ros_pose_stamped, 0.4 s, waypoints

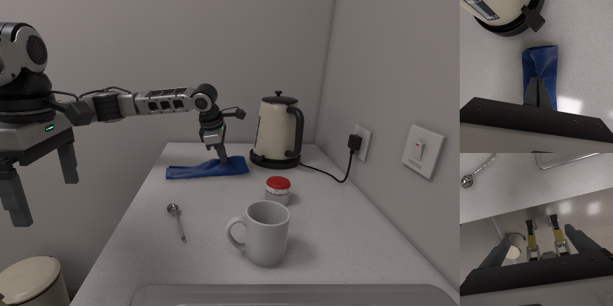R 341 10 1061, 0 0 -100, 0 -100 0, 110. L 610 412 959, 25 25 -93, -9 -95 -28, 2. Camera 607 -348 1275, 3 93 -37, 100 -2 2
right_pose: {position: {x: 0.3410, y: 0.0095, z: 1.0610}, orientation: {x: -1.000, y: 0.000, z: 0.000, w: 0.001}}
right_gripper: {position: 0.1100}
left_pose: {position: {x: 0.6095, y: 0.4121, z: 0.9591}, orientation: {x: -0.981, y: 0.065, z: -0.120, w: 0.137}}
left_gripper: {position: 0.0023}

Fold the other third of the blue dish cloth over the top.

right_pose: {position: {x: 0.3410, y: 0.0095, z: 1.0611}, orientation: {x: -1.000, y: 0.000, z: 0.000, w: 0.001}}
left_pose: {position: {x: 0.6091, y: 0.4159, z: 0.9616}, orientation: {x: -0.966, y: -0.027, z: -0.139, w: 0.216}}
left_gripper: {position: 0.0000}
